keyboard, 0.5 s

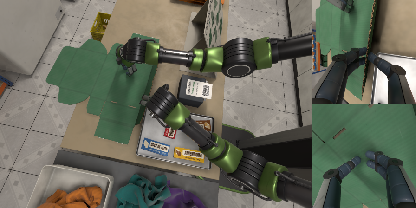R -103 707 432, -5 100 4, 72 7 -69, 10, tips 0 -15 145, 12 12 146, -12 12 146. L -10 660 248, -48 77 43, 79 59 -16, 0, tips 0 15 144, 12 0 145, -12 1 145. Base. Camera 727, 5 94 34, 100 -5 0

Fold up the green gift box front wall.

R> z6 index 0 2 0 middle 0 2 0 L> a14 r10 w4 q4 l1 z2 thumb 0 13 4 index 0 -9 3 middle 0 -17 10
